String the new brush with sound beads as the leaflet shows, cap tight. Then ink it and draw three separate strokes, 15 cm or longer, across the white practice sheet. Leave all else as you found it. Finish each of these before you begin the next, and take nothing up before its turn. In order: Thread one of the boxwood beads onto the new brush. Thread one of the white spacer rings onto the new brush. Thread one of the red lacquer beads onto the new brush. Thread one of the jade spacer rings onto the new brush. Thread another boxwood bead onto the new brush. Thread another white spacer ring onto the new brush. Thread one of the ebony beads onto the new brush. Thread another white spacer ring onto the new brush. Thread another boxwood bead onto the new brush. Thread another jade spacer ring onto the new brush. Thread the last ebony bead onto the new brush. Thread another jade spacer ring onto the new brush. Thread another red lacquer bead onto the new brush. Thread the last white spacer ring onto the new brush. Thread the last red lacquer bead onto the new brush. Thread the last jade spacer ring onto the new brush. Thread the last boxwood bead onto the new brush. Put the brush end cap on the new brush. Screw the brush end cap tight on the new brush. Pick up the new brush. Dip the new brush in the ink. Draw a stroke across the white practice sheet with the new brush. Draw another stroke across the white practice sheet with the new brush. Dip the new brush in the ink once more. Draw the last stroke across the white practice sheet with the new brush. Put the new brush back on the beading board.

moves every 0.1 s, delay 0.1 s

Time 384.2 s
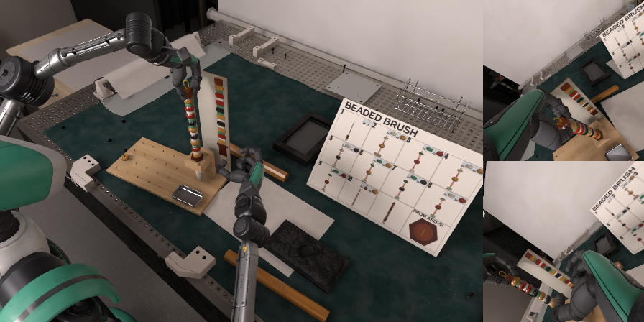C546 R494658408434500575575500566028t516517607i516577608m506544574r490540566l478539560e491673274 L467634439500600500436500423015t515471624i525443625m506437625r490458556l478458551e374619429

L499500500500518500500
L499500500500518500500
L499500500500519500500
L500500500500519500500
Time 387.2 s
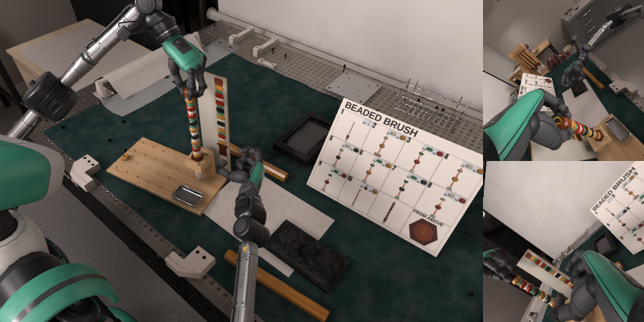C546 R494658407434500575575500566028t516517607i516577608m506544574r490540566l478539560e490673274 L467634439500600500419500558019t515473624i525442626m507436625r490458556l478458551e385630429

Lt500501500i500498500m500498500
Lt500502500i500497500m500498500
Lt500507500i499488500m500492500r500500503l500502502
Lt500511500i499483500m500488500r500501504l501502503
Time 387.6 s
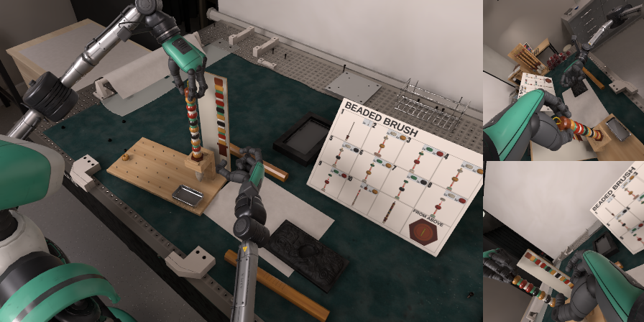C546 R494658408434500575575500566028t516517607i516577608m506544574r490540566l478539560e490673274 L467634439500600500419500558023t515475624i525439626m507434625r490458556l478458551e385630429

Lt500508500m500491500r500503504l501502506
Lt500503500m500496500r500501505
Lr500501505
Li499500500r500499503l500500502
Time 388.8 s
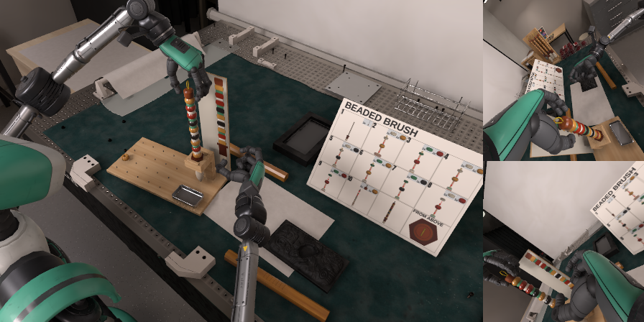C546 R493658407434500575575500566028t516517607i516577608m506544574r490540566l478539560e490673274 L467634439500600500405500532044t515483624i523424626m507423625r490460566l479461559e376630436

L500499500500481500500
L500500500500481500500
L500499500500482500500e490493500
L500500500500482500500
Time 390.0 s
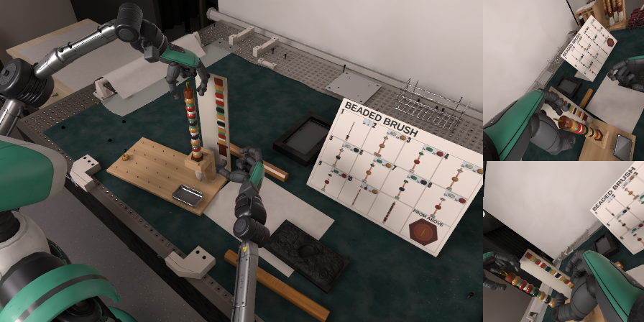C546 R494658408434500575575500566028t516517607i516577608m506544574r490540566l478539560e491673274 L467634439500600500411500454044t515483624i523424626m507423625r490460566l479461559e370623434

L499499500500482500500
L499500499500482500500
L499500500501482500500
L500499500501481500500
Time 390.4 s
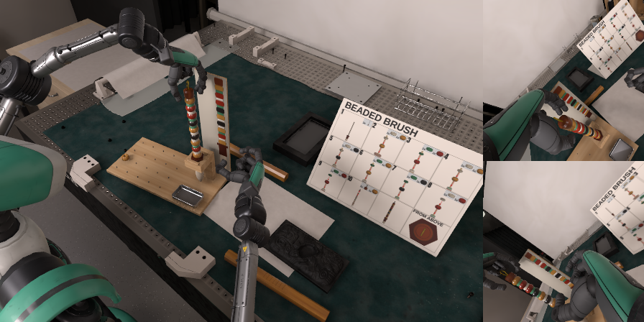C546 R494658407434500575575500566028t516517607i516577608m506544574r490540566l478539560e491673274 L467634439501600500429500430044t515483624i523424626m507423625r490460566l479461559e371619431

L500499500500481500500
L500499500500482500500
L499500500500482501500
L499500500500482501500
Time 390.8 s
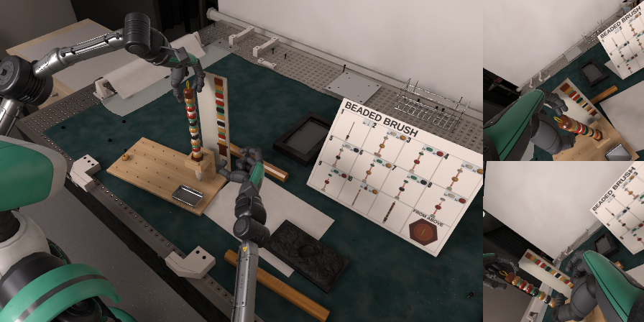C546 R494658407434500575575500566028t516517607i516577608m506544574r490540566l478539560e491673274 L467634439501600500447500415044t515483624i523424626m507423625r490460566l479461559e375617426

L499499500500482500500e511493486
L499499499500482500500
L499499499500481500500
L500500500500481500500
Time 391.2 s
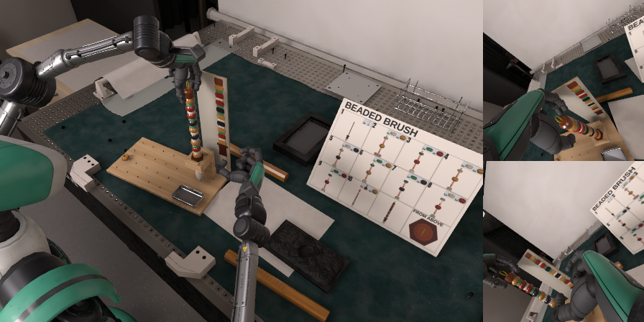C546 R494658407434500575575500566028t516517607i516577608m506544574r490540566l478539560e491673274 L467633439500600500472500404044t515483624i523424626m507423625r490460566l479461559e380615421

L501500501501481500500
L501500501501482501500
L500500500500482501500
L500500500500482500500
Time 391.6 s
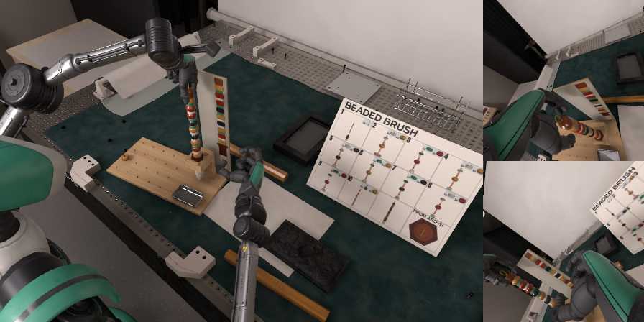C546 R494658408434500575575500566028t516517607i516577608m506544574r490540566l478539560e491673274 L467634439500600500501500400044t515483624i523424626m507423625r490460566l479461559e388616414

L499499500500483500500
L499499499500487500500
L499499499500492500500
L500500500
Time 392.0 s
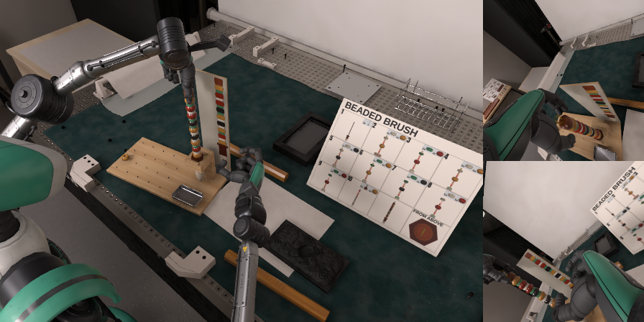C546 R494658407434500575575500566028t516517607i516577608m506544574r490540566l478539560e491673274 L467633439500600500520500402044t515483624i523424626m507423625r490460566l479461559e393618408

hold
hold
hold
Lt500495500i500506500m500505500
hold
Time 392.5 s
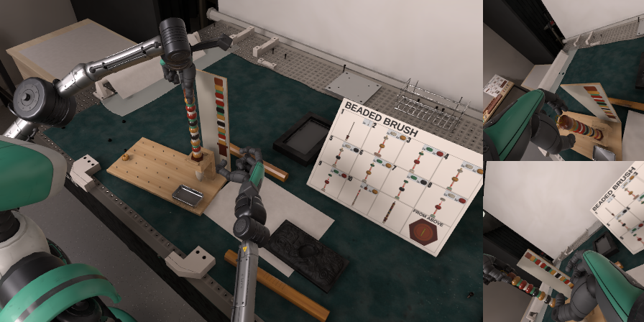C546 R494658407434500575575500566028t516517607i516577608m506544574r490540566l478539560e491673274 L467633439500600500521500402042t515482624i523425626m507425625r490460566l479461559e394619408

Lt500495500i500506500m500505500
Lt500496500i500506500m500505500
Lt500496500i500506500m500505500
Lt500496500i500507500m500505500
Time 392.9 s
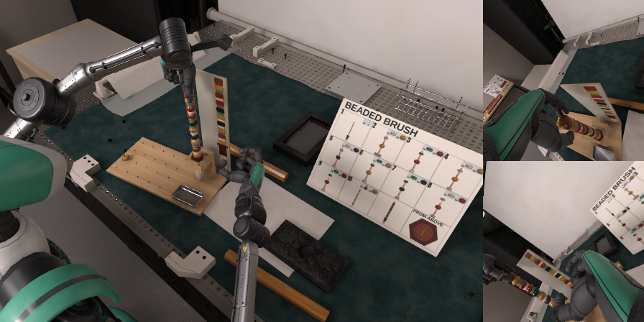C546 R494658408434500575575500566028t516517607i516577608m506544574r490540566l478539560e491673274 L467633439500600500521500402028t515476625i524434626m507432625r490460566l479461559e394619408

Lt500495500i500507500m500505500
Lt500495500i500507500m500505500
Lt500500499i500502499m500506500
Lm500506500
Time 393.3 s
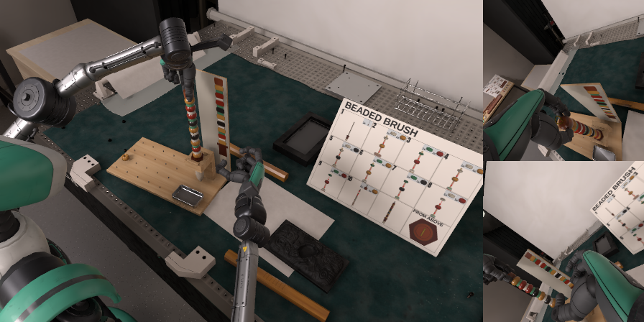C546 R494658408434500575575500566028t516517607i516577608m506544574r490540566l478539560e491673274 L467633439500600500521500402021t515474625i524439626m507437626r490460566l479461559e394619408

L500500499500502500500t501486497i499509498m499504498r500500499l500500499
L500499499500505500500t502475494i498512497m499507496r500500497l500500497
L500499500500510500500t502477494
L499499501500515500500t502477492i497514495m500509495r500500497l501500497e482492515
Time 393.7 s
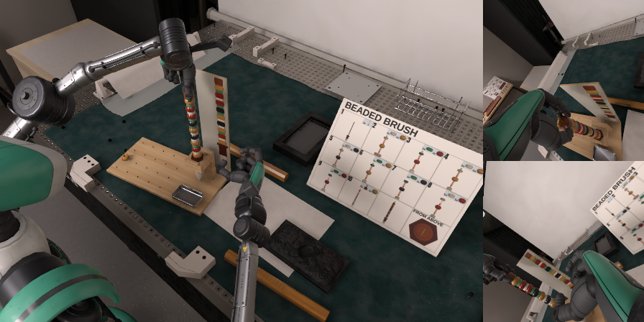C546 R494658407434500575575500566028t516517607i516577608m506544574r490540566l478539560e491673274 L467633439500600500516500401018t515472624i524439626m506438626r490460564l479461558e392618410

L499499500500518500500m500510495r500500497l501499498
L499499499500518500500r500500497l501499498
L499499499500518500500r500500497l500500498
L500499500500519500500
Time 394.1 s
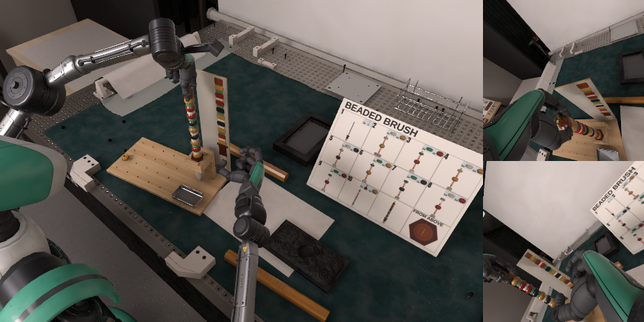C546 R494658408434500575575500566028t516517607i516577608m506544574r490540566l478539560e491673274 L467633439500600500492500400018t515471624i524440626m506438625r490460561l479460555e384615417

L500499500500519500500r500499497l500500498
L500499500499518500500
L500499500499518500500
L500499500500519499500r500499498l500499499
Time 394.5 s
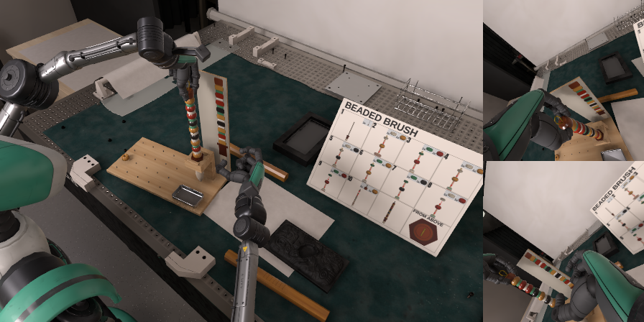C546 R494658408434500575575500566028t516517607i516577608m506544574r490540566l478539560e491673274 L467633439500600500465500406018t515471624i524440626m506438625r490459558l479460552e379616423

L499500499500519499500e485501512
L499500499500518500500e487502511
L499499499500518500500t503478493r499499499l500499499e490504511
L500500499499519500500e491506511
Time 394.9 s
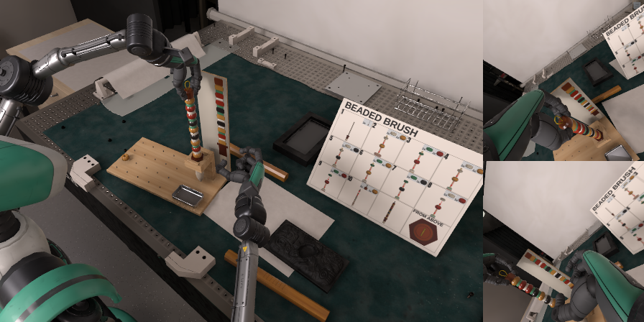C546 R494658407434500575575500566028t516517607i516577608m506544574r490540566l478539560e490673274 L467633439500600501439501421018t515471624i524440626m506438625r490458556l479459551e373617428

L500500499499519500500
L500500500500518500500
L500500500500518500500
L500500500500519500500
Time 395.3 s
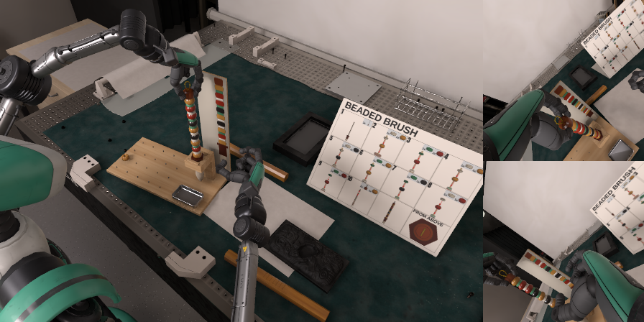C546 R494658408434500575575500566028t516517607i516577608m506544574r490540566l478539560e491673274 L467634439500600500422500437018t515471624i524440626m506438625r490458556l478458551e370620432

L499500500500519500500
L499500500500518500500
L500500500499518500500
L500500500499519500500t502476492i497515494r500499500e499506505
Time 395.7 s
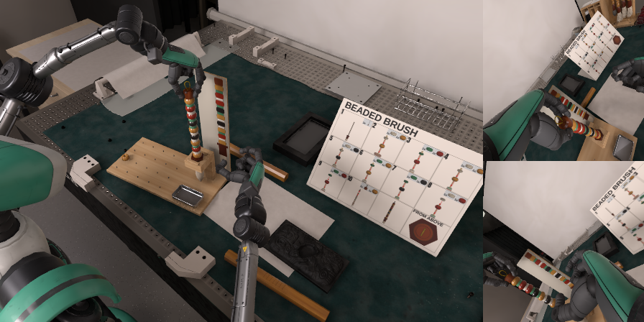C546 R494658408434500575575500566028t516517607i516577608m506544574r490540566l478539560e491673274 L467634439500600500407500463018t515471624i524440626m506438625r490458556l478458551e369624435

L500501500500519500500
L499501500500518500500t503475491m500511495
L499501500500518500500
L499501500500518500500t504472490i497516494m499512494
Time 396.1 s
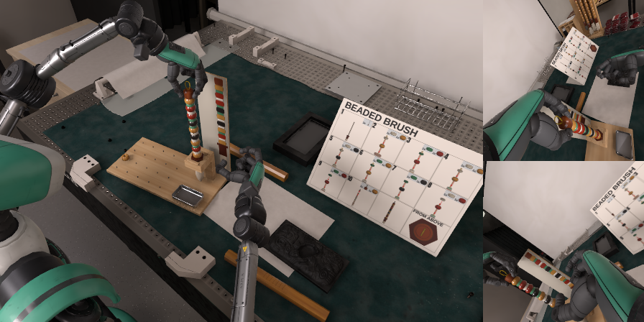C546 R494658407434500575575500566028t516517607i516577608m506544574r490540566l478539560e490673274 L467634439500600500401500489017t514471624i524440626m507438625r490457556l478458551e370627437

L500501500500519500500t504469488i497518493m499514493
L500501500500519500500
L500501499499519500500
L500500499500518500500t505469488
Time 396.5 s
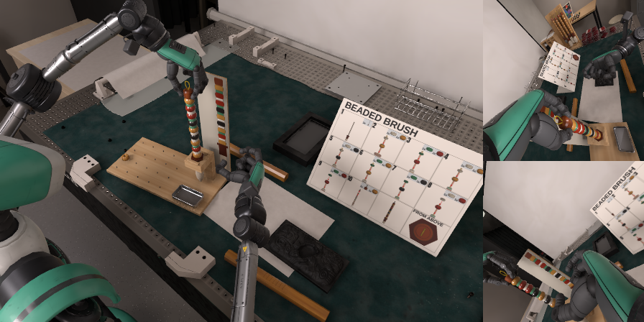C546 R494658407434500575575500566028t516517607i516577608m506544574r490540566l478539560e490673274 L467634439500600500401500513017t514471624i525441626m506438625r490457556l478458551e373630437

L500500500500518500500
L500500500500518500500
L500500499500519500500
L500501499500519501500
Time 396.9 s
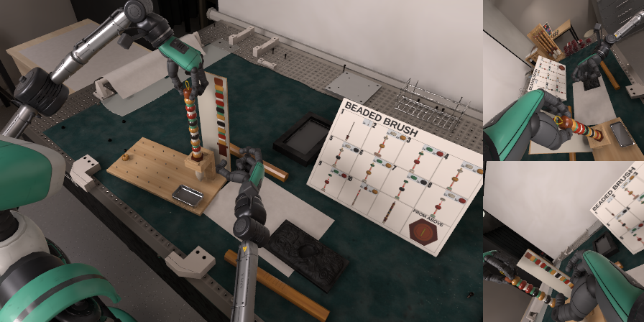C546 R494658408434500575575500566028t516517607i516577608m506544574r490540566l478539560e490673274 L467634439501600500408501538017t514471624i525441626m506438625r490457556l478458551e379631434

L499500499500516501500
L499500500500513500500
L499500501500508500500
hold
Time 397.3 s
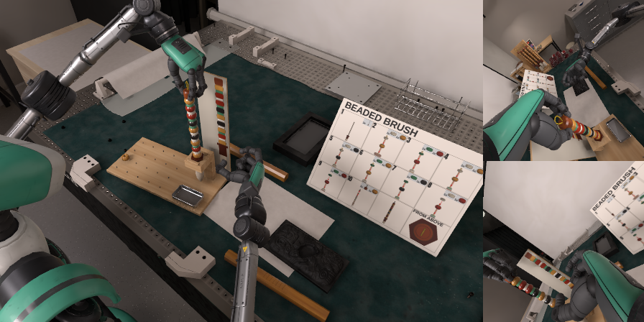C546 R494658407434500575575500566028t516517607i516577608m506544574r490540566l478539560e490673274 L467634439500600500419500558017t514471624i525441626m506438625r490457556l478458551e384630429

L500500500
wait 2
Lt503484495i498509497m500507497
Lt501500500i500501500m500501500
Lt500501500i500499500m500499500
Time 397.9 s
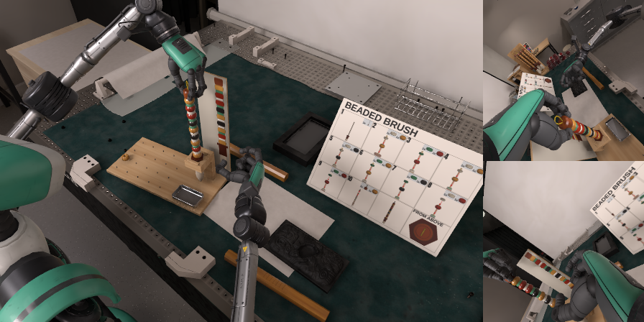C546 R494658407434500575575500566028t516517607i516577608m506544574r490540566l478539560e490673274 L467634439500600500419500558018t514472624i525441626m507438625r490457556l478458551e385629429

Lt500501500i500498500m500498500
Lt500501500i500498500m500498500
Lt500502500i500497500m500497500
Lt501507500i499489499m500491500r500502503l500501503
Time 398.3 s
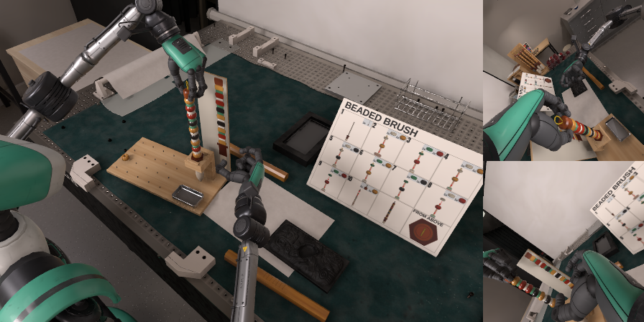C546 R494658408434500575575500566028t516517607i516577608m506544574r490540566l478539560e490673274 L467634439500600500419500558023t514475624i525438626m507435625r490457556l478458551e385630429

Lt501510500i499485499m500487500r500503504
Lt501507500i499489500m500491500r500502507l501502506
Lt501503500l500501503
Li500499500r500500504l500500503
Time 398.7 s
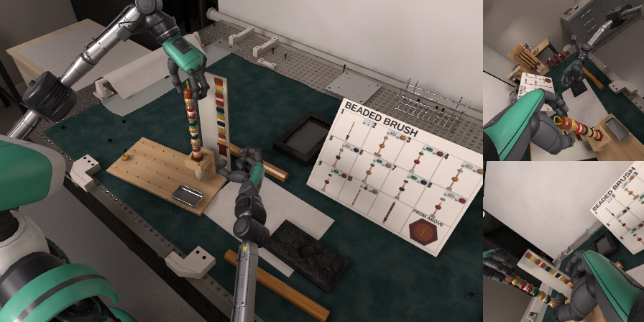C546 R494658408434500575575500566028t516517607i516577608m506544574r490540566l478539560e490673274 L467634439500600500419500558044t515483624i524424626m507424625r490460562l479460556e385630429

Ll500500502
L500499500500498500500r500500502
L499499500500495500500r500500502
L499499500500490500500l500500501e487500510
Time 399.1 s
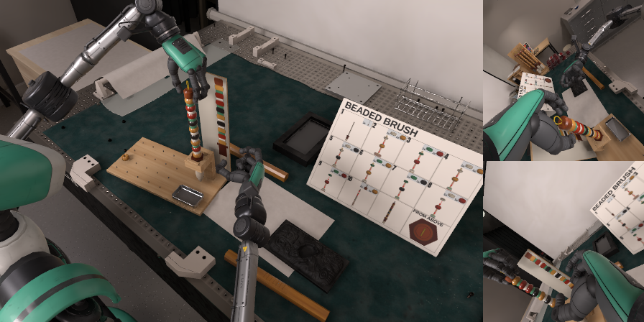C546 R494658407434500575575500566028t516517607i516577608m506544574r490540566l478539560e490673274 L467634439500600500417500555045t515483624i524424625m507424625r490460565l478460558e384630430

L500499500500485500500e483500511
L500499500500483499500e482500512
L500500500500482499500l501501501
L500499500500481500500
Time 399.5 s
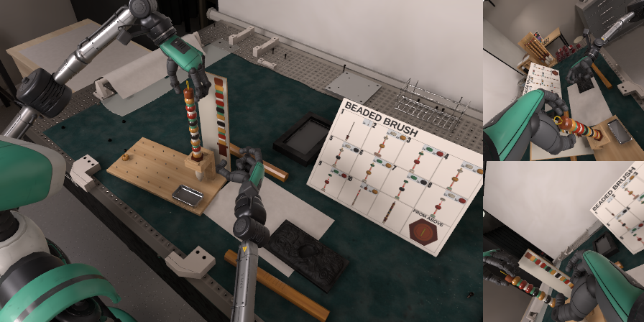C546 R494658408434500575575500566028t516517607i516577608m506544574r490540566l478539560e490673274 L467634439500600500408500538045t515483624i524424625m507424625r490460566l478460559e377630435

L500500499500481500500
L500499499500482500500
L500499499500482500500
L500499500500481500500
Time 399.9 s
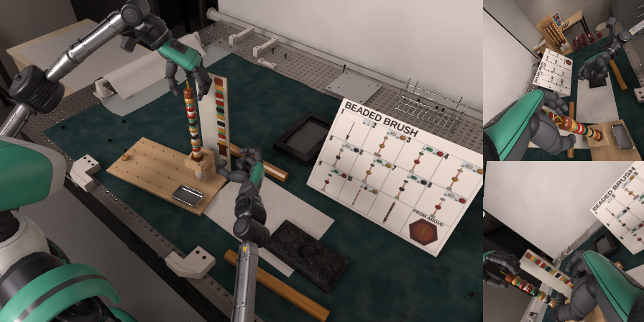C546 R494658407434500575575500566028t516517607i516577608m506544574r490540566l478539560e490673274 L467634439500600500400500509045t515483624i524424625m507424625r490460566l479461560e372629437

L500499500500481500500
L499499501500482500500e492491499
L499499500500482500500
L499500500500482500500
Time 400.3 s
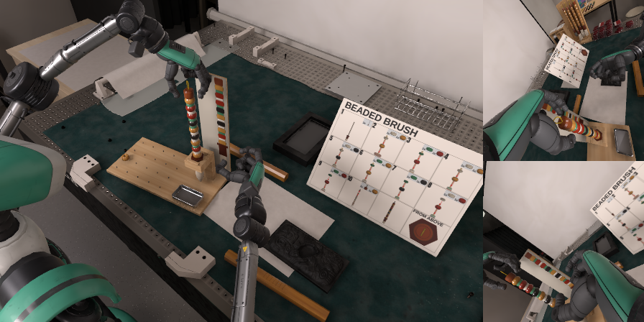C546 R494658408434500575575500566028t516517607i516577608m506544574r490540566l478539560e490673274 L467633439500600500401500485045t515483624i524424625m507424625r490460566l479461560e369626436

L500501500501481500500
L500500500501481500500
L500500500500482500500
L500499500500482500500
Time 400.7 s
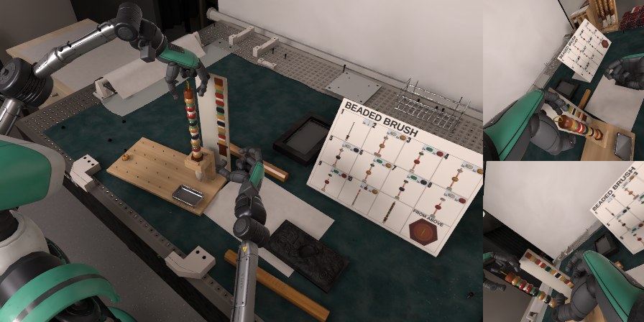C546 R494658408434500575575500566028t516517607i516577608m506544574r490540566l478539560e490673274 L467634439500600500409500459045t515483624i524424625m507424625r490460566l479461560e369623435

L500500500500482500500
L500500500500482500500e503490490
L500500500500481500500
L500499500500481500500
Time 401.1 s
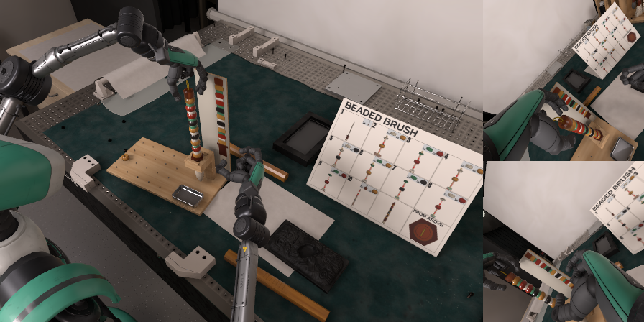C546 R494658408434500575575500566028t516517607i516577608m506544574r490540566l478539560e491674274 L467634439500600500422500437045t515483624i524424625m507424625r490460566l479461560e370620431

L500498499501482500500
L500500499501482501500
L500500500500481500500
L500500500500482500500
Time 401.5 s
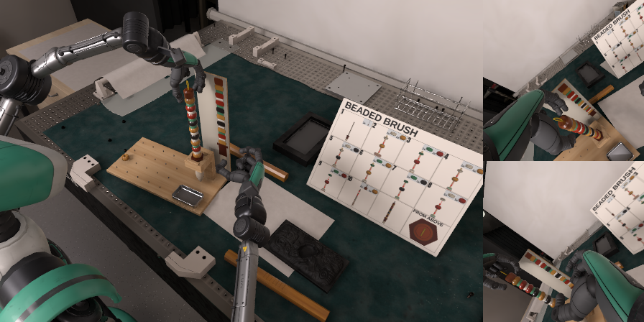C546 R494658407434500575575500566028t516517607i516577608m506544574r490540566l478539560e491673274 L467634439500600500445500417045t515483624i524424625m507424625r490460566l479461560e374617427

L499500501500482500500
L499500500500482501500
L499499500500481500500
L500499500500481500500e513495485
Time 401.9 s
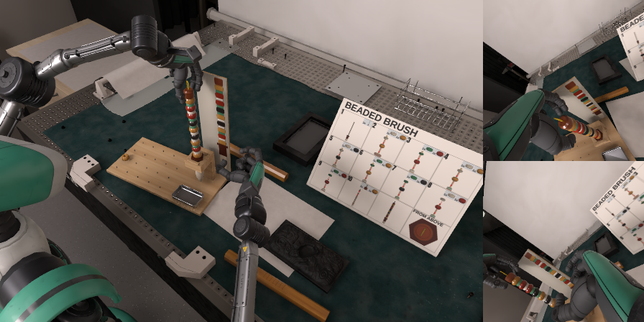C546 R494658408434500575575500566028t516517607i516577608m506544574r490540566l478539560e491673274 L467634439500600500465500406045t515483624i524424625m507424625r490460566l479461560e379616422

L500499500500482500500
L499499499501482500500
L499501499500482501500
L500500500500481501500
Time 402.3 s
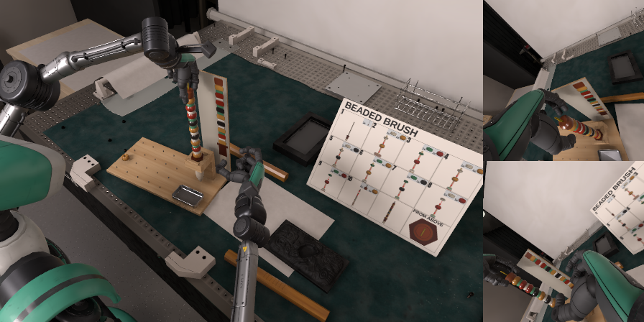C546 R494658407434500575575500566028t516517607i516577608m506544574r490540566l478539560e490673274 L467634439501600500491500400045t515483624i524424625m507424625r490460566l479461560e385615416

L500500500500481500500
L500499500501484500500
L500499500500487500500
L500500500500492500500
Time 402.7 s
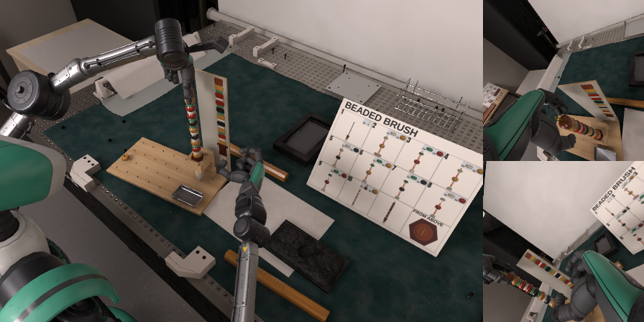C546 R494658407434500575575500566028t516517607i516577608m506544574r490540566l478539560e490673274 L467633439500600500518500402045t515483624i524424625m507424625r490460566l479461560e392618409

hold
hold
hold
hold
Lt500495500i500505500m500505500
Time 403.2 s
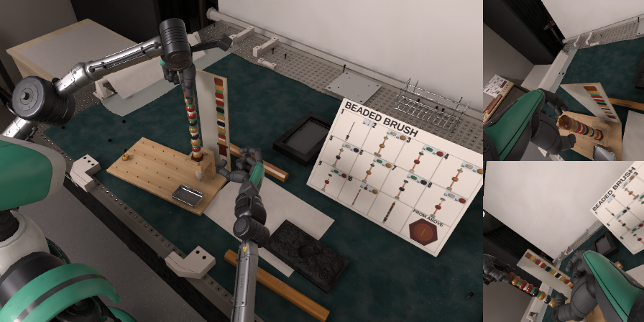C546 R494658408434500575575500566028t516517607i516577608m506544574r490540566l478539560e490673274 L467634439500600500521500402045t515483624i524424625m507424625r490460566l479461560e393618408

hold
Lt500495500i500505500m500505500
Lt500496500i500505500m500505500
Lt500496500i500505500m500505500
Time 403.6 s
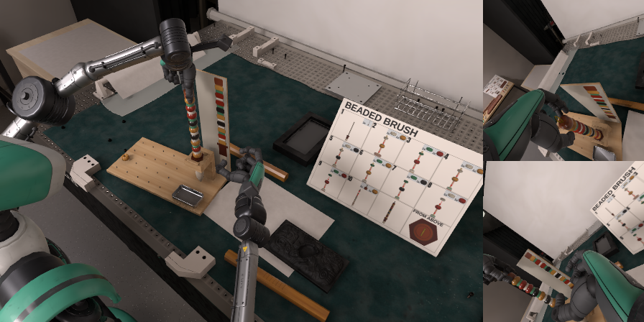C546 R494658408434500575575500566028t516517607i516577608m506544574r490540566l478539560e490673274 L467634439500600500521500402031t515477624i524431625m507431625r490460566l479461560e393618408

Lt500496500i500505500m500505500
Lt500496500i500505500m500505500
Lt500495500i500505500m500505500
Lt500495500i500505500m500505500
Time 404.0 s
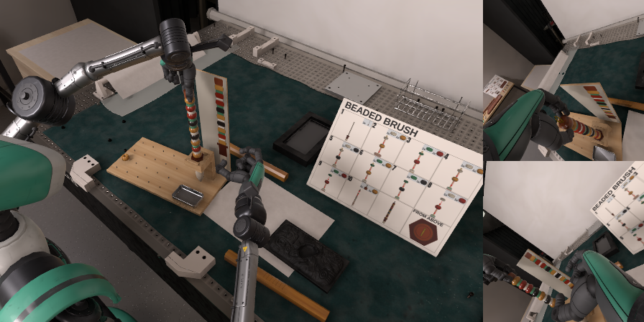C546 R494658408434500575575500566028t516517607i516577608m506544574r490540566l478539560e490673274 L467634439500600500521500402021t515473625i524437626m507437626r490460566l479461560e393618408

Lt500499500i500501500m500501500
Lt500488497i499505498m499505498r500500499l500500499
Lt502476492i498511496m499510495r500500497l500500497
Lt503469487i497515494m499514493l501500497
Lr500500497
L499499500500501500500t503470488i497516494m499515493r500500497l501499497
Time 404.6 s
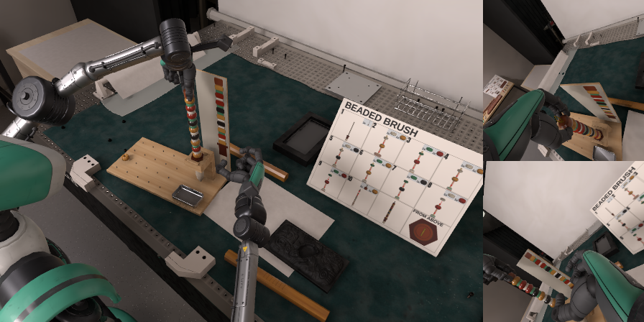C546 R494658408434500575575500566028t516517607i516577608m506544574r490540566l478539560e490673274 L467634439500600500521500402017t515470624i524438625m506438625r490460564l479461557e393618408

L499499500500505500500
L500499500500510500500t503471488m500515493r500500497l500500498
L500499500500515500500r500499497l500500498
L500499499500518500500
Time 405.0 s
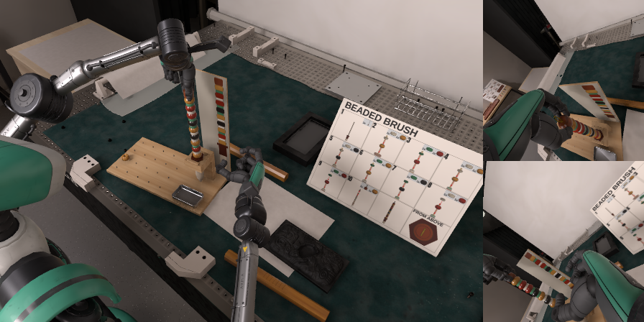C546 R494658407434500575575500566028t516517607i516577608m506544574r490540566l478539560e490673274 L467634439500600500508500400017t516470624i524438625m505438625r490460560l479461554e390617412

L499500499500519500500t502471488r500499497l500499498e480494515
L499500500500518500500e481495514
L499500500500518500500
L500500500499519500500r500499499l500499499
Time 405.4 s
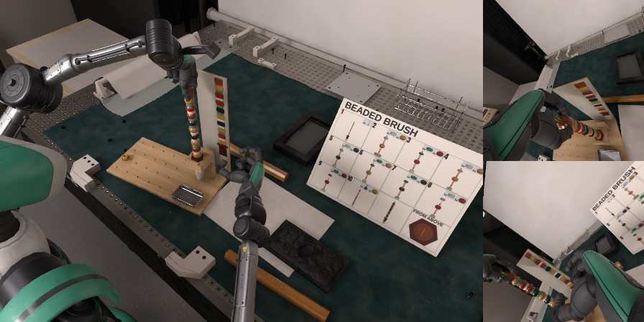C546 R494658407434500575575500566028t516517607i516577608m506544574r490540566l478539560e490673274 L467634439500600501481501402017t516470624i524438625m506438625r490459557l479460552e382615419

L500500500499519500500
L500499500500518500500
L500499500500518499500t501471488r499499499l500499500
L500499500500519500500
